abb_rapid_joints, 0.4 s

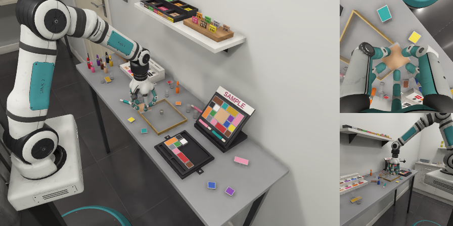R joints -33 20 113 1 46 -61, 461 265 86, 0 1 -100, -6 100 1, 46, tips 0 -33 146, 29 -9 146, 17 25 146, -17 25 145, -31 -10 146. Torso joints 662. Base. Camera 278 -606 826, 25 70 -67, 94 -34 0
MoveAbsJ [-33.1,20.0,113.4,0.7,46.3,-61.1], vmax, fine, tool0;
g_MoveTo 46.0;
Set_thumb [0.0,-32.6,145.8];
Set_index [29.5,-9.0,145.9];
Set_middle [16.9,25.1,145.7];
Set_ring [-16.7,25.1,145.2];
Set_little [-31.3,-10.4,146.2];
Set_torso [662.2];
Set_base [0.0,0.0,0.0];

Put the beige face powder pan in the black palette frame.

MoveAbsJ [-21.4,19.9,114.1,0.2,45.7,-77.9], vmax, fine, tool0;
g_MoveTo 31.0;
Set_thumb [0.0,-28.9,144.3];
Set_index [21.7,-6.8,142.9];
Set_middle [15.3,20.6,143.8];
Set_ring [-15.2,21.4,143.5];
Set_little [-24.9,-8.4,143.8];
Set_base [0.1,0.0,0.0];
